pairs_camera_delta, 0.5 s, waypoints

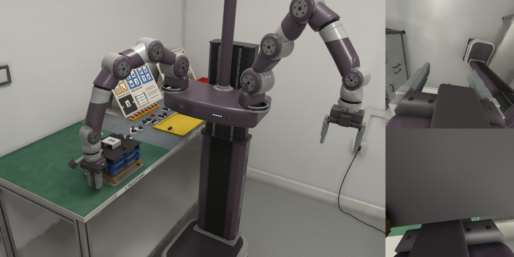R -394 223 1326, -4 90 43, 89 23 -40, 27. L 489 48 1093, -4 90 43, -88 -24 42, 94. Base. Camera 817, 4 -90 -43

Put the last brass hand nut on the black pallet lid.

R: position x=+3 y=-94 z=-45 rotation rx=+0.3 ry=-12.3 rz=-5.7 grip=-27 | base forward=+0 left=+0 turn_left=+0.0
